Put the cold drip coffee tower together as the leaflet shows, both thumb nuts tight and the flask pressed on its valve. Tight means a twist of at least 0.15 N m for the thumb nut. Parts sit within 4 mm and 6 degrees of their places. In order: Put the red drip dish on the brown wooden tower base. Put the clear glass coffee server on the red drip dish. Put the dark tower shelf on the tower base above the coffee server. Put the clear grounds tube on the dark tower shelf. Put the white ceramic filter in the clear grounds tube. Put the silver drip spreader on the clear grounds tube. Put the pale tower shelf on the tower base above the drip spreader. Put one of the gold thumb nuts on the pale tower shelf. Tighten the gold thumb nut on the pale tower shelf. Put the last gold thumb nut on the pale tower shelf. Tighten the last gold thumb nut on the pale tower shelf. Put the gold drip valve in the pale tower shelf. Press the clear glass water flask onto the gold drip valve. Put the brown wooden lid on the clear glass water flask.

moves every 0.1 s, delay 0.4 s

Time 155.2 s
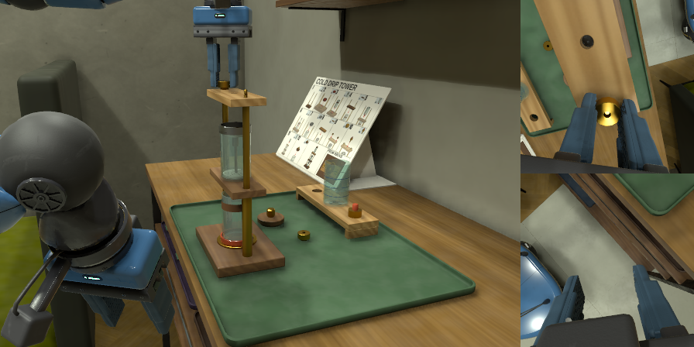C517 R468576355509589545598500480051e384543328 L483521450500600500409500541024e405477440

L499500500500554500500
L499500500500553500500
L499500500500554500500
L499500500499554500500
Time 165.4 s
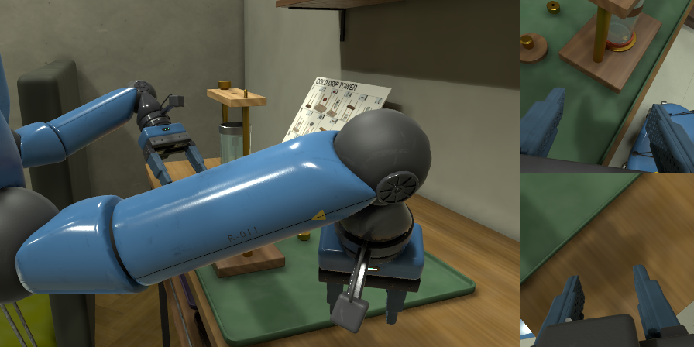C517 R533576360509589545598500480051e449543334 L464571467552567447428500430080e384548437

hold
hold
hold
R500500510501498500500
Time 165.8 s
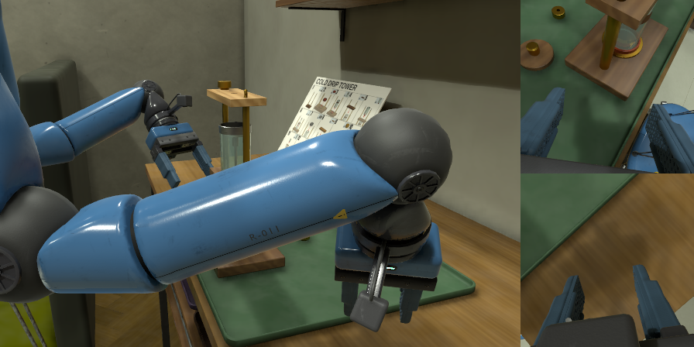C517 R534576360509589545598500479051e451543334 L465571467552567447428500430080e385548437

R498500521501496500500
R497499533502494500500
R497499542503492499500
R496499547503490499500
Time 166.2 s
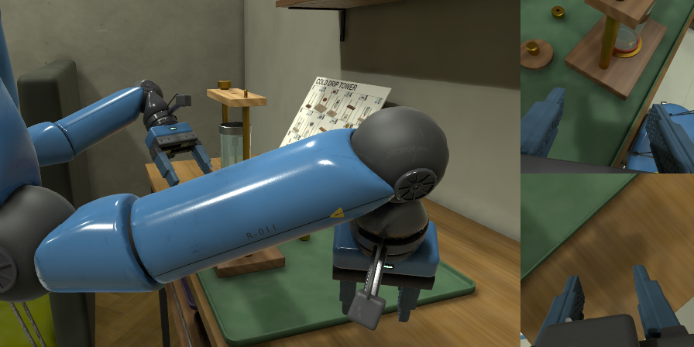C517 R534575362509589545598500481051e451543335 L465571466552567447428500430080e385548437

R495498549502489500500
R494498550502490500500
R494498550502490500500
R494499550502490500500
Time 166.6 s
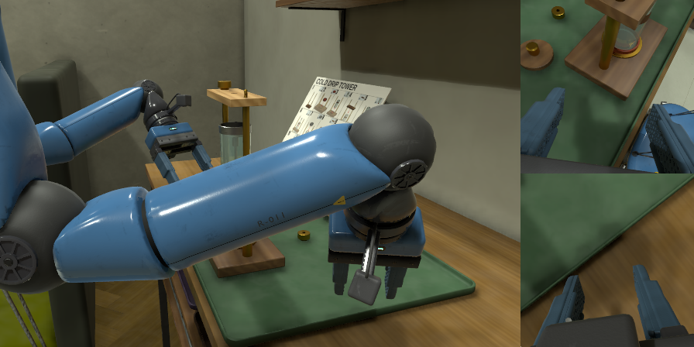C517 R532575380504587549600500493051e453542339 L465571467552567447428500430080e385548437

R494499550502491500500
R493500550502492500500
R493502550502492500500
R494503549502492500500
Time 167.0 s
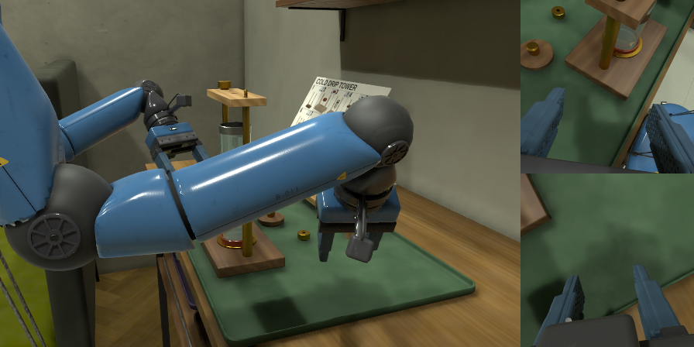C517 R529575402496586551600500509051e457539347 L465571467552567447428500430080e385548437

R494504548502493501500
R493508546502493501500
R492511541503493500500
R493512530503494500500
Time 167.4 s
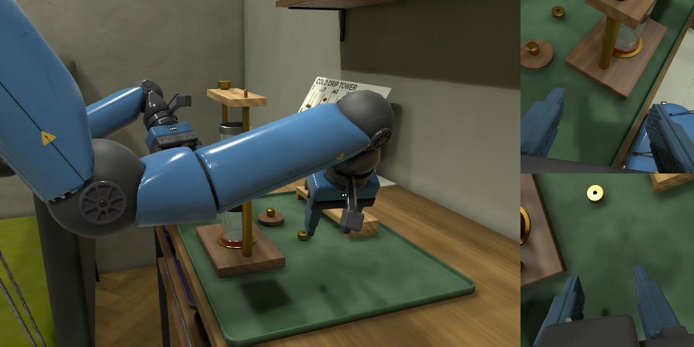C517 R526576425489585552598500522051e463535356 L465571467552567447428500430080e385548437

R495512520502495500500
R498507509501497500500
hold
hold
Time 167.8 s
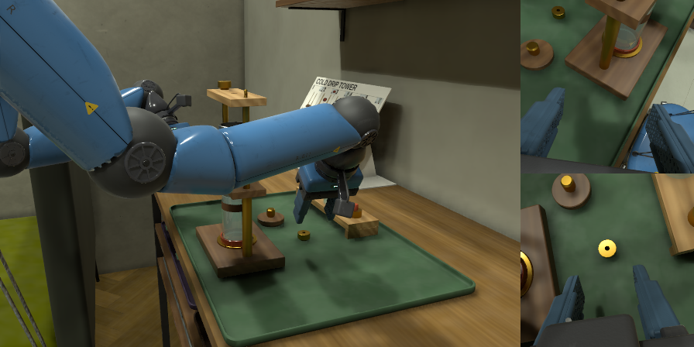C517 R523580442482583553595500531051e467528366 L465571467552567447428500430080e385548437

hold
hold
hold
R501500500
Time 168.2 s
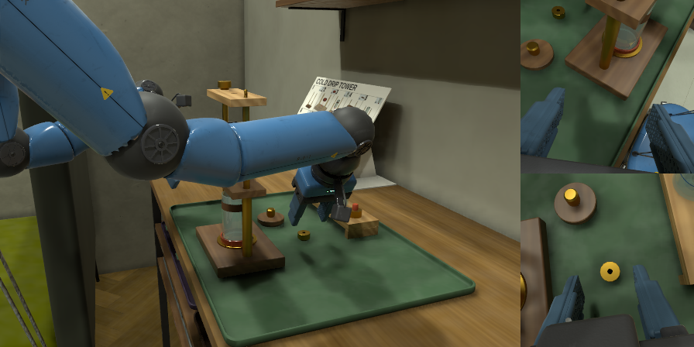C517 R522582445480582554594500535051e468527368 L465571467552567447428500430080e385548437

hold
hold
R500500500
hold
hold
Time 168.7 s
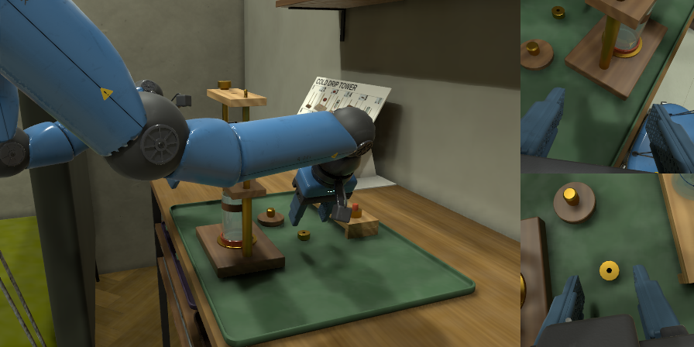C517 R522583445480582554594500534051e469527368 L465571467552567447428500430080e385548437

R498506504
R497512507
R497515510
R496516511
R496514509
R497511506
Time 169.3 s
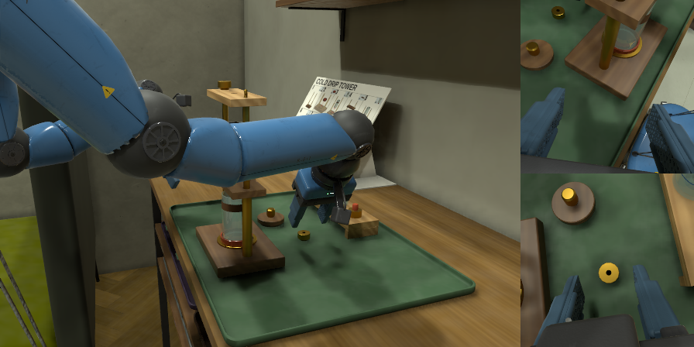C517 R522585447480582554594500534051e469526369 L465571467552567447428500430080e385548437

R499505503
hold
hold
R500500500500500500460
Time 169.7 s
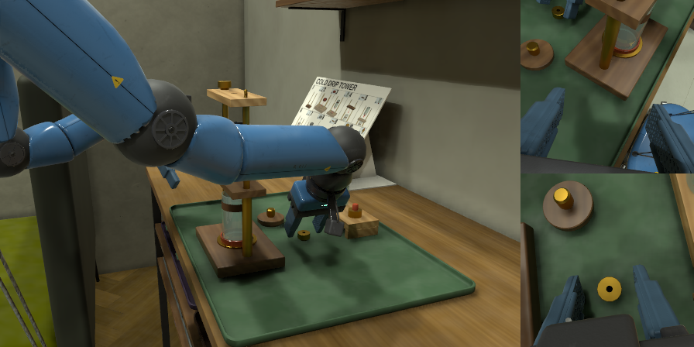C517 R520592451480582554594500534051e470523372 L465571467552567447428500430080e385548437

R500500500500500500460
R500500500500500500460
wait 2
R500499500500500500465
hold
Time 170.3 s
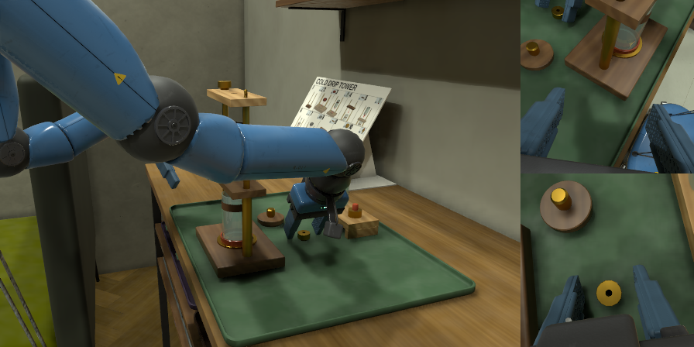C517 R520592451480582554594500534042e471523372 L465571467552567447428500430080e385548437

hold
hold
hold
R500491500
R500481500
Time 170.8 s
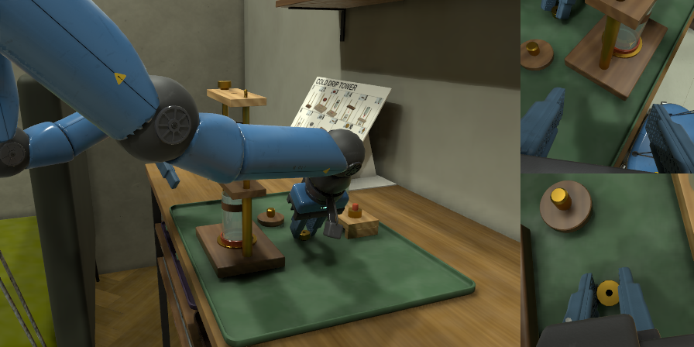C517 R520592451480582554594500534024e471523372 L465571467552567447428500430080e385548437

R502474499500503500500
R504469498500506500500
R510463494500509500500
R516457491501511500500
R520456488501513501500
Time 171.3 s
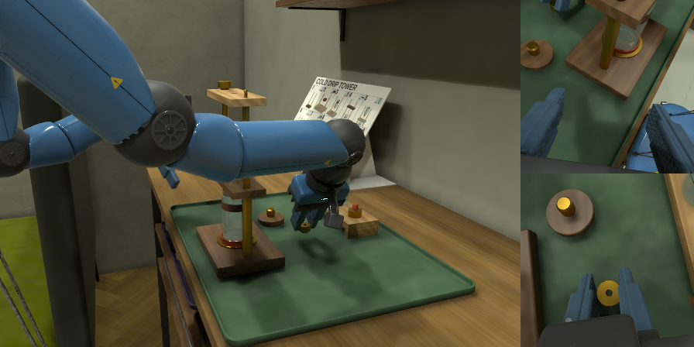C517 R521585451481582554595500533024e469525371 L465571467552567447428500430080e385548437

R522456488500514501500
R523456488500516500500
R523456489500517500500
R523456490499518500500
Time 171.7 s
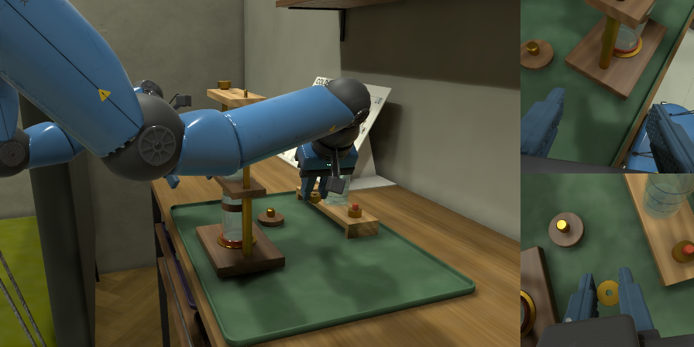C517 R527567447491582557599500516024e468527368 L465571467552567447428500430080e385548437

R525455490499520500500
R524455489500520500500
R523456489500520500500
R523455489500520500500
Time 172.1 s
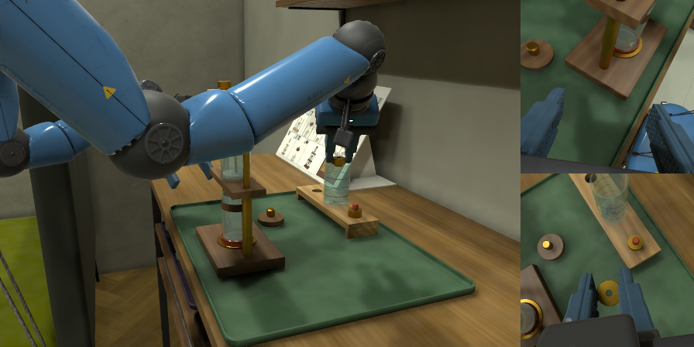C517 R539544442508582556599500486024e471525367 L465571467552567447428500430080e385548437

R522455489500520500500
R520456490500518500500
R519460491500517500500
R516468493500514500500
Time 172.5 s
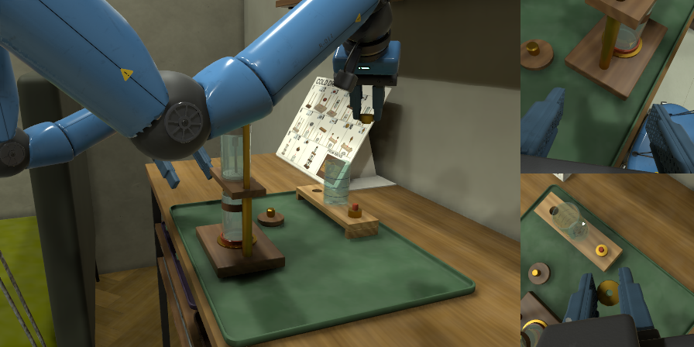C517 R550524437525582551590501456024e477519370 L465571467552567447428500430080e385548437

R511478495500509500500
R506488497500505499500
hold
hold
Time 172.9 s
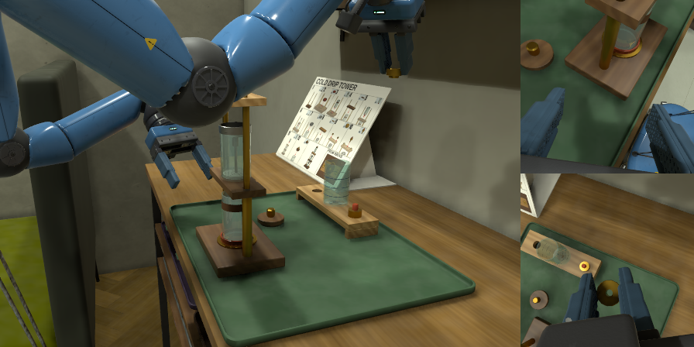C517 R557510433535582545578501437024e483511373 L465571467552567447428500430080e385548437

hold
hold
B499500500
B494502500
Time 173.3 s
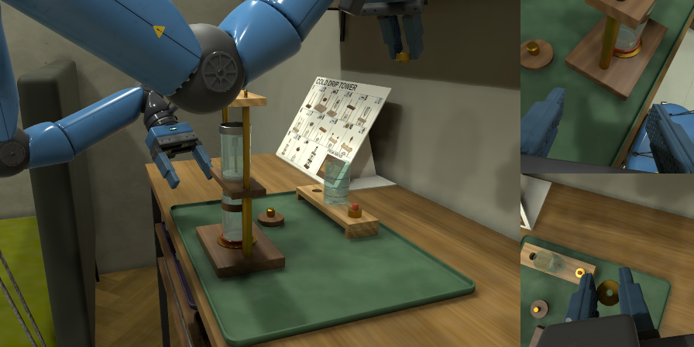C517 R558507433538582543575500434024e484509374 L465571467552567447428500430080e385548437

B483505500
B471508500
B460510501
B451513501
R494495499 B445515500
B442516500
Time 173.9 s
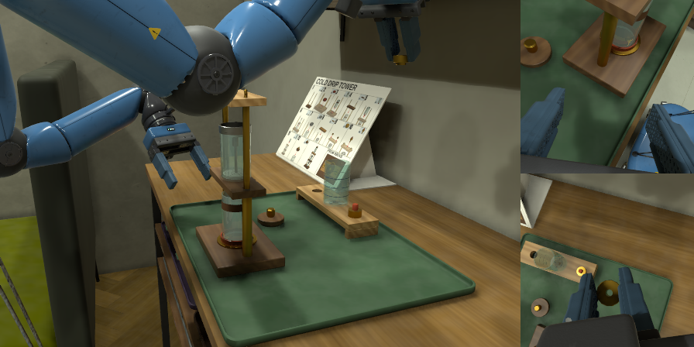C517 R553508432537582543575501434024e477509373 L459571466551567447428499430080e378548437

B441516501
B442516501
B445515500
B451513500
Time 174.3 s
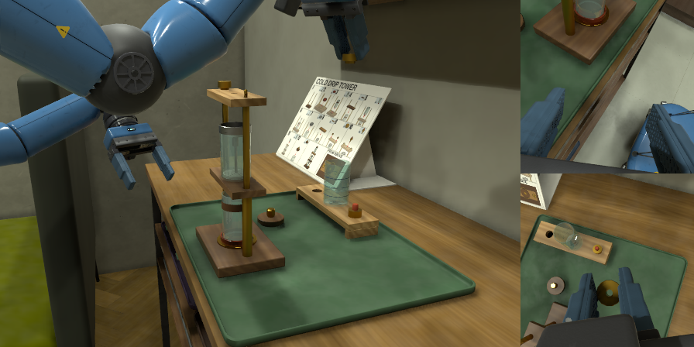C517 R526506430538582543575500434024e452509371 L433571464552567447428500430080e353548434

B459511501
B469509501
B481505500
hold
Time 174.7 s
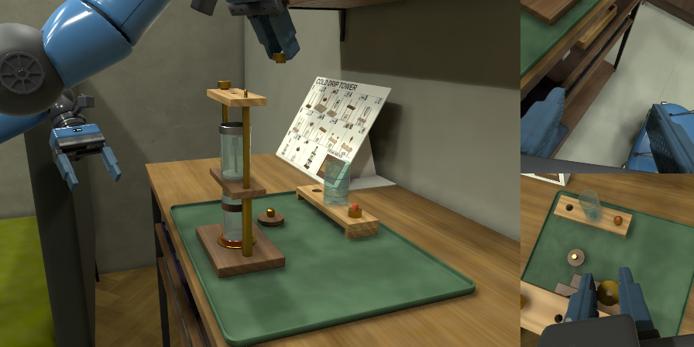C517 R503506428538582543575500434024e427509369 L410571462552567447429500430080e328548432

hold
hold
hold
hold
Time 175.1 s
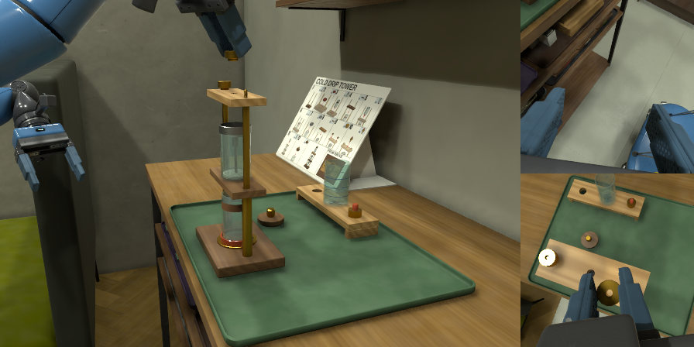C517 R490506427538582543575500434024e417509368 L397570461552567447429500430080e318548431

hold
hold
hold
hold
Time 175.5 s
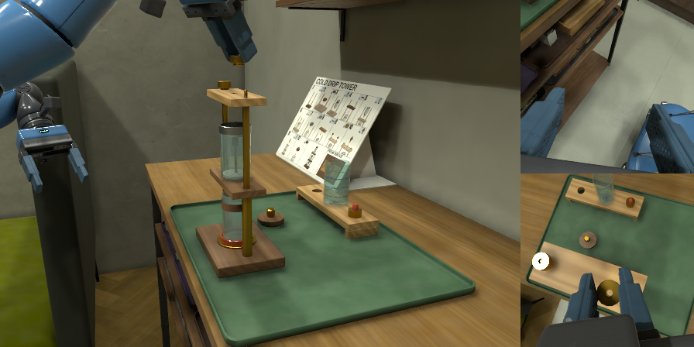C517 R493507427537582543575500434024e418509368 L399571461552567447429500430080e319548431

R507507494500503500500
R510513489500506500500
R509516490500506500500
R506515492500506500500
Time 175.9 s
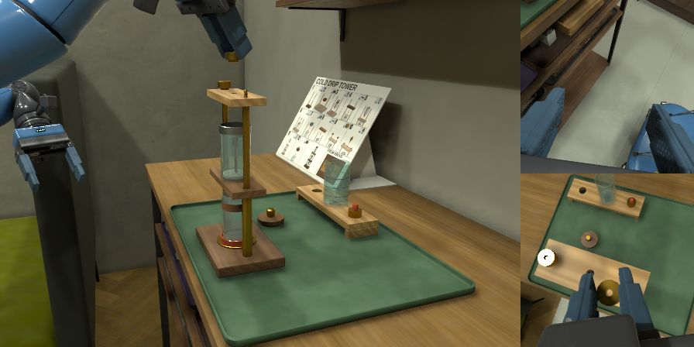C517 R492507427538582543575500434024e417509368 L398571461552567447429500430080e318548431

R503509496500504500500
hold
R500500500
hold
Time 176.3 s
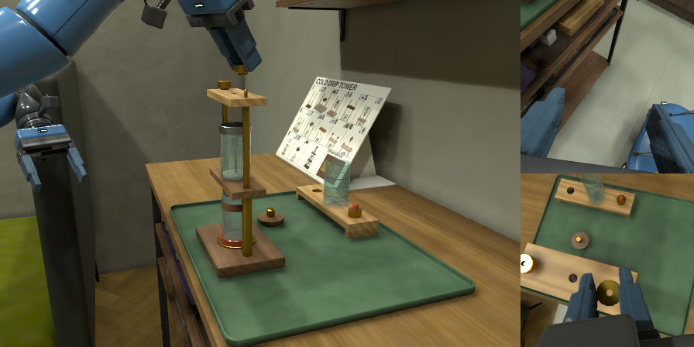C517 R496512424541582540570500429024e416512366 L398571461552567447429500430080e318548431

hold
hold
R499499500
R499499500
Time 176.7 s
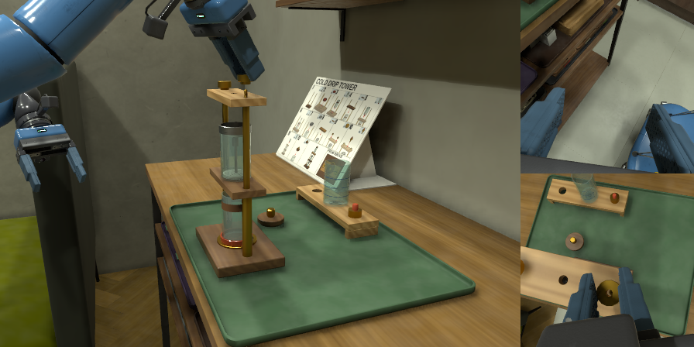C517 R496514423542582539568500427024e416513366 L398571461552567447429500430080e318548431

R499499500
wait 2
R500500500
R500502500
R500504499
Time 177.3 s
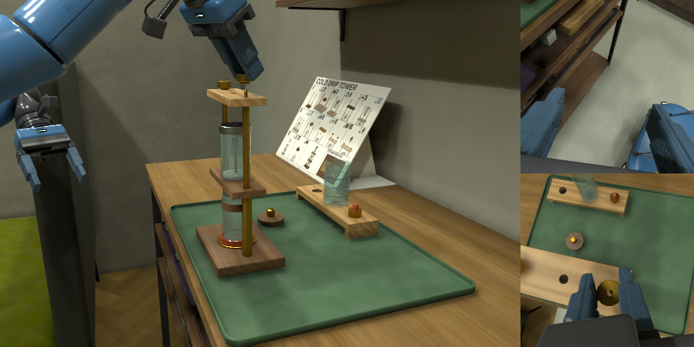C517 R496514423542582539568500427024e416513366 L398571461552567447429500430080e318548431

R500505499
R501503500
R501502500
hold
R500500500
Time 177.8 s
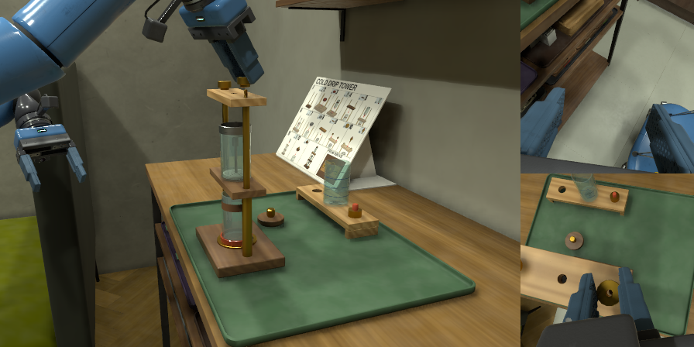C517 R496516423542582539568500427024e416513365 L398571461552567447429500430080e318548431

R499500501
hold
R499500500
hold
R499500499
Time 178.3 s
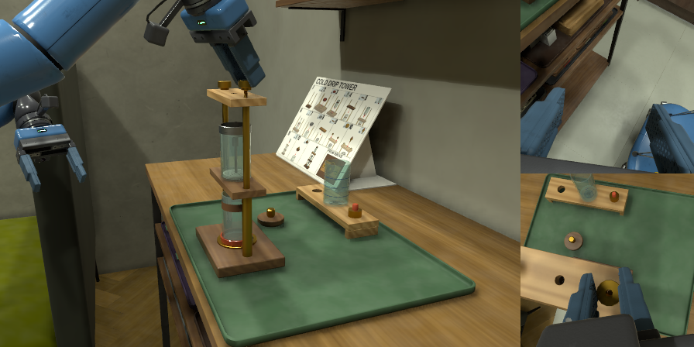C517 R496516423542582539568500427024e415513365 L398571461552567447429500430080e318548431

hold
R500500499
hold
R501499499
R501499500
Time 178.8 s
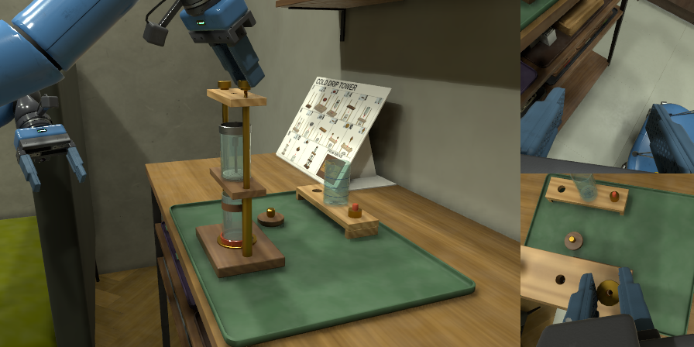C517 R496517423542582539568500427024e415514365 L398571461552567447429500430080e318548431

R500501501
R499502500
R499503500
R500504500
hold
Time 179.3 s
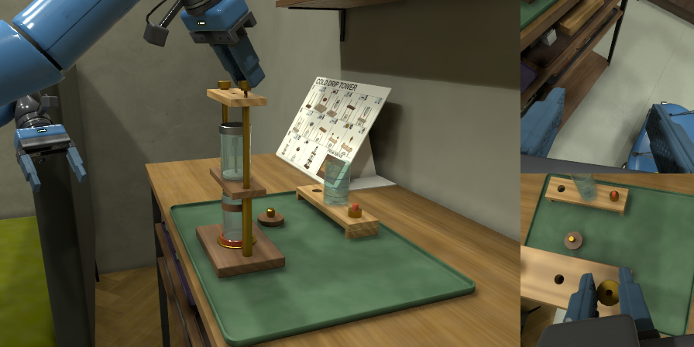C517 R496517423541582539568501427024e415514365 L398571461552567447429500430080e318548431

R499501500
hold
hold
R500501500500500500514
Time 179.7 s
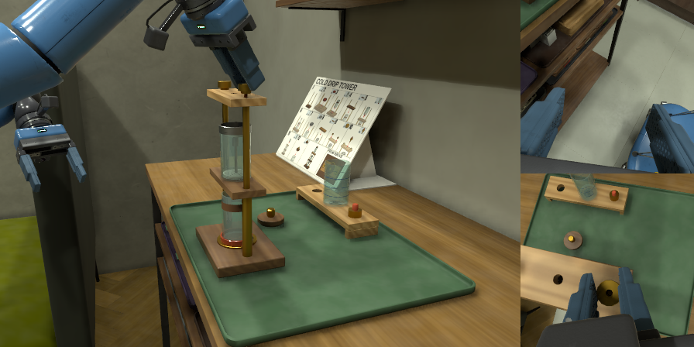C517 R496518423542582539568500427024e415514365 L398571461552567447429500430080e318548431

R500501500500500500511
hold
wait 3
R499499499498500503500
R498500499493500508500
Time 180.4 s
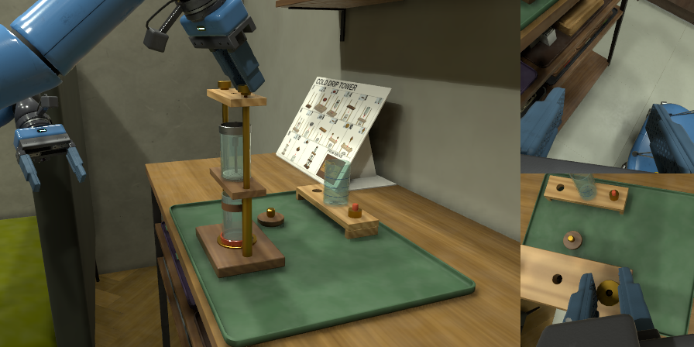C517 R496519423542582539568500427035e415515365 L398571461552567447429500430080e318548431

R499501499490500510500
R499502499489500511500
R498502498489500512500
R498501498489500512500
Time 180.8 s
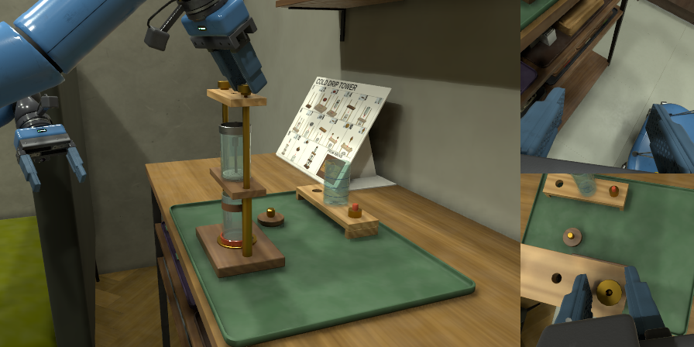C517 R496519423535588533568501427035e417511367 L398571461552567447429500430080e318548431

R498500498490500511500
R498500498490500511500
R498500498489500512500
R498500499489500512500
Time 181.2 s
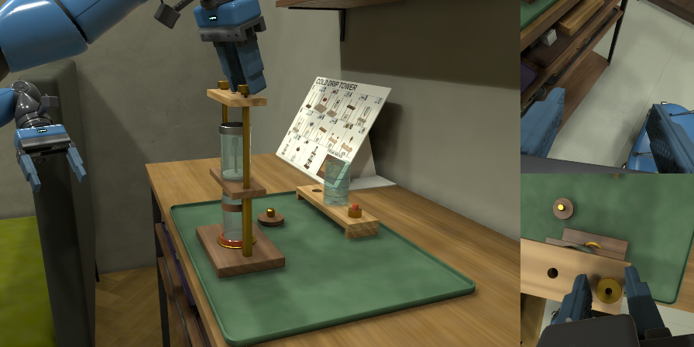C517 R495520422520596519568500427035e423499372 L398571461552567447429500430080e318548431

R498499499492500508500
R498499499496500503500
hold
hold
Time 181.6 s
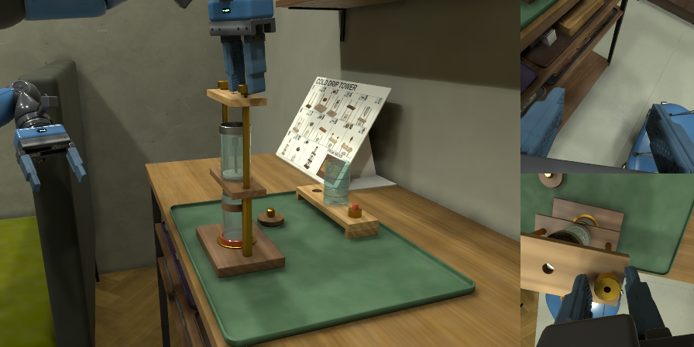C517 R495520421503600503568500427035e428481377 L398571461552567447429500430080e318548431

hold
hold
hold
R501501500
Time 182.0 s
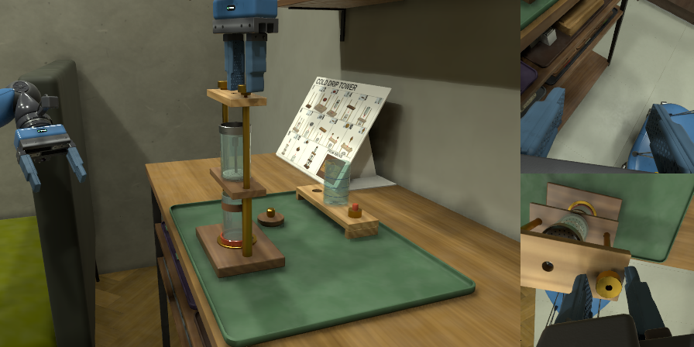C517 R494520421500600499568500427035e429476378 L398571461552567447429500430080e318548431

hold
hold
hold
R499500500500479500503
R499500500500456500500
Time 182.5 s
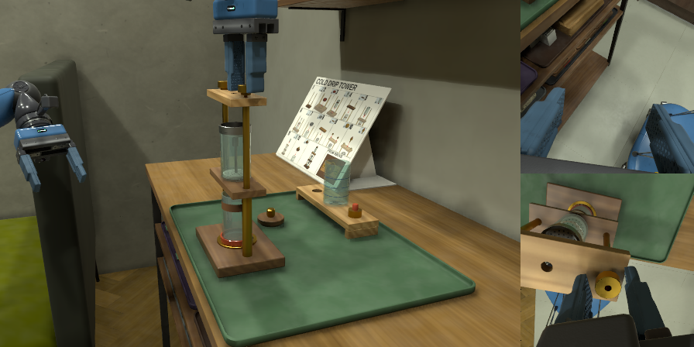C517 R494520421500600500568500427035e429476378 L398571461552567447429500430080e318548431

R500499500500449500500
R500499500500450500500
R500499500500449500495
R500500500500449500500
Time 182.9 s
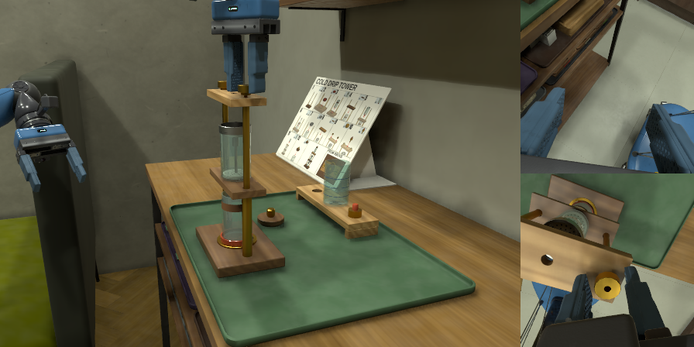C517 R494520421500600500588500453035e429477378 L398571461552567447429500430080e318548431

R500500500500449500500
R500500500500449500505
R500499500500449500500
R500499500500449500500
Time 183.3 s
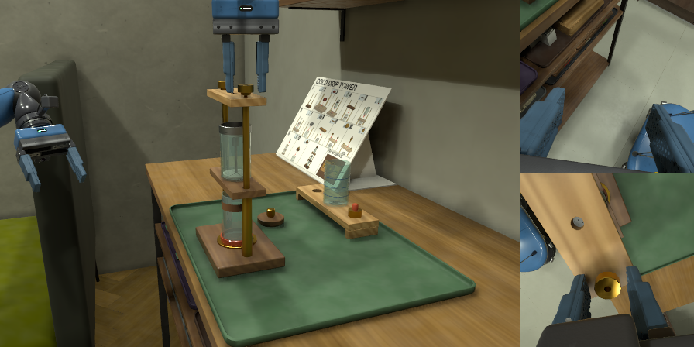C517 R494520421500600500592500539038e429476378 L398571461552567447429500430080e318548431

R499500500500449500500
R499500500500449500500
R500500500500449500500
R500500500500452500500
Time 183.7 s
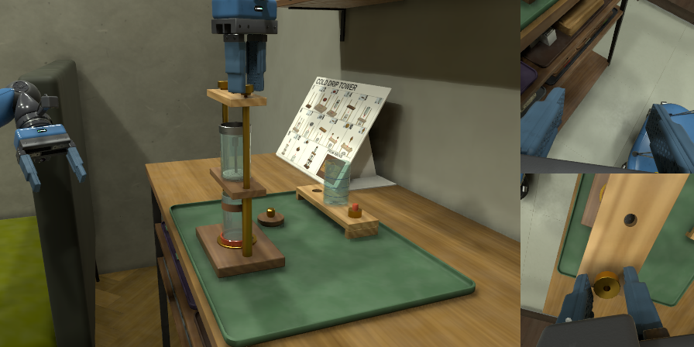C517 R494520421500600500546500589033e429476378 L398571461552567447429500430080e318548431

R500500499500471500500
R500500500500490500500
hold
R499499500500501500467
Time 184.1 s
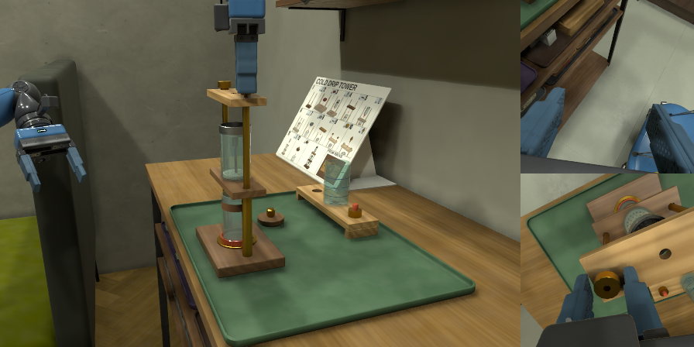C517 R494520421500600500467500594033e429476378 L398571461552567447429500430080e318548431

hold
R500500500500500500500
hold
hold
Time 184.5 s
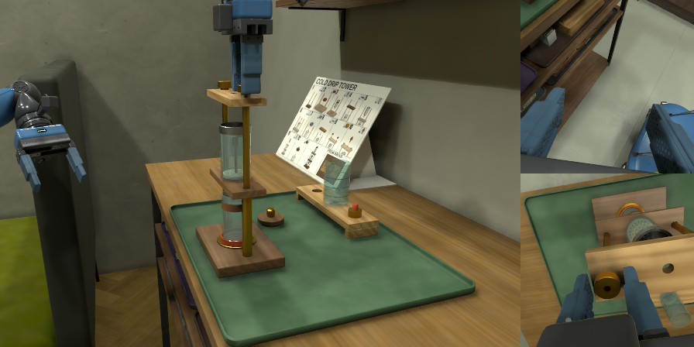C517 R494520421500600500463500593033e429476378 L398571461552567447429500430080e318548431

hold
R500500500500504500500
R500500500500523500500
R500500500500543500500
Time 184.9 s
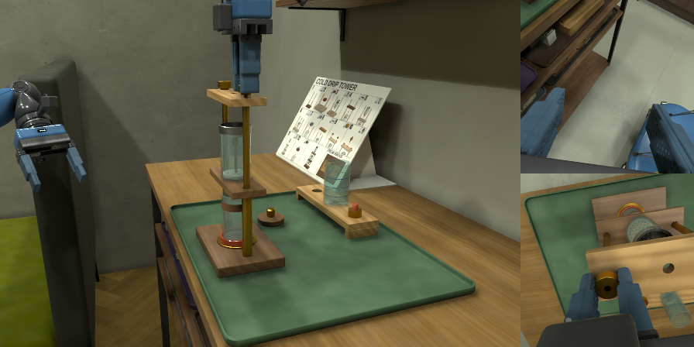C517 R494520421500600500463500593023e429476378 L398571461552567447429500430080e318548431

R500500500500552500500
R500500500500554500500
R500500500500554500500
R500500500500554500500
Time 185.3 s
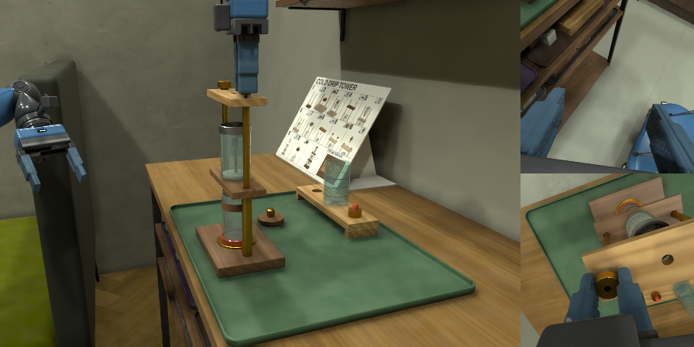C517 R494520421500600500507500600023e429476378 L398571461552567447429500430080e318548431

R500500500500554500500
R500501500500554500500
R500501500499554500500
R500500500499554500500
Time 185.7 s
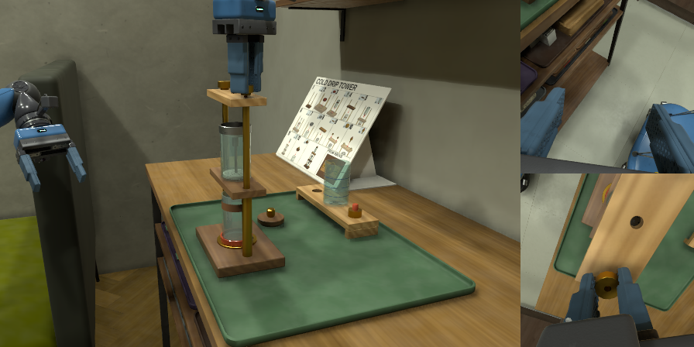C517 R494520421500600500579500561023e429476377 L398571461552567447429500430080e318548431

R500501500500554500500
R500501500500553500500
R500501500500553500500
R500501501500554500500
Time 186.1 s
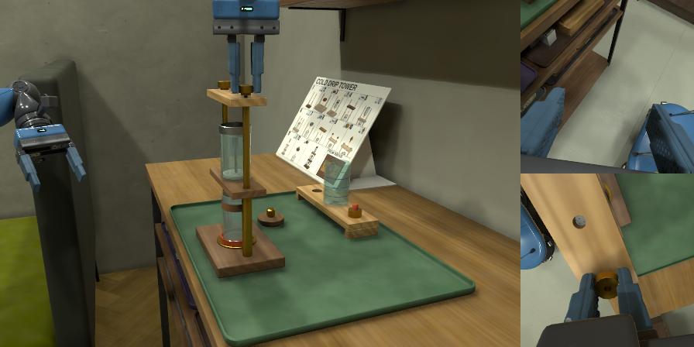C517 R494520421500600500600500493023e429476378 L398571461552567447429500430080e318548431

R500501500500554500500
R500500500500554500500
R500500500500554500500
R500500500500554500500
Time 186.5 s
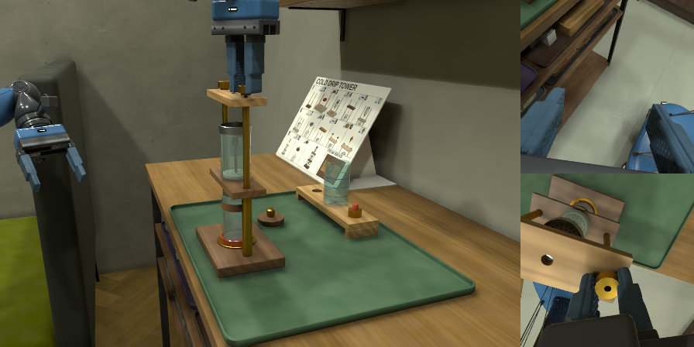C517 R494520421500600500562500422023e429476378 L398571461552567447429500430080e318548431

R500500500500554500500
R500500500500554500500
R500500500500554500500
R500500500500554500500
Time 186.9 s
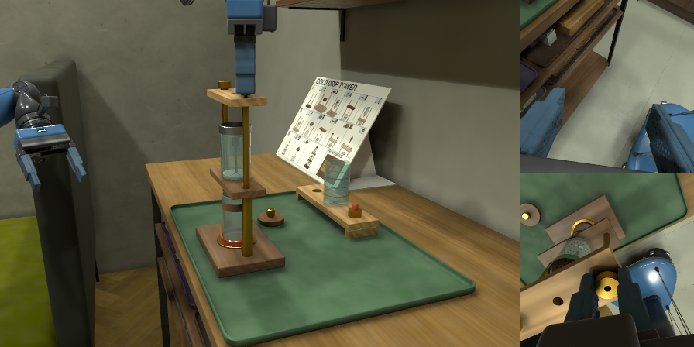C517 R494521421500600500473500404023e429477378 L398571461552567447429500430080e318548431

R500500500500553500500
R500500500500553500500
R500500500500554500500
R500500500500554500500
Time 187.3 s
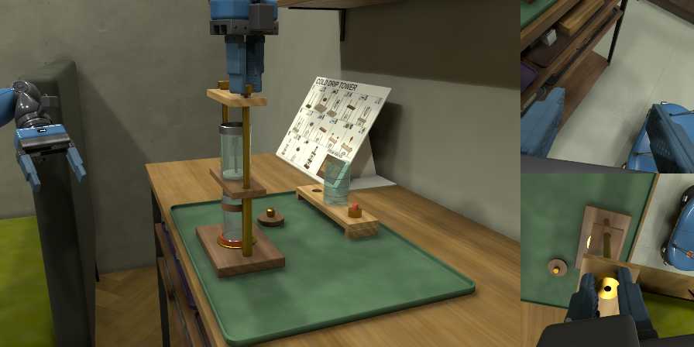C517 R494521421500600500411500455023e429477378 L398571461552567447429500430080e318548431

R500500500500554500500
R500500500500551500500
R500500500500531500500
R500500500500510500500
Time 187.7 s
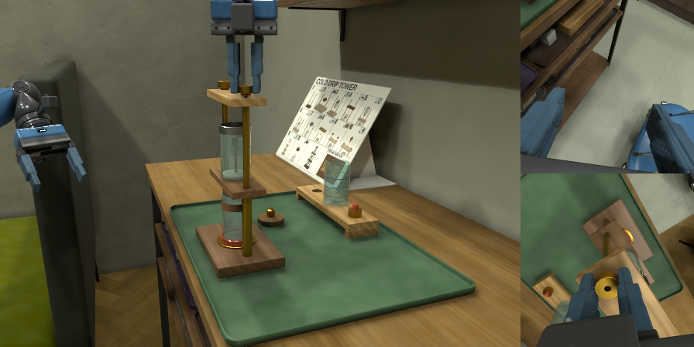C517 R494521421500600500403500525023e429476378 L398571461552567447429500430080e318548431

hold
hold
R500500500500500500515
R500500500500500500511
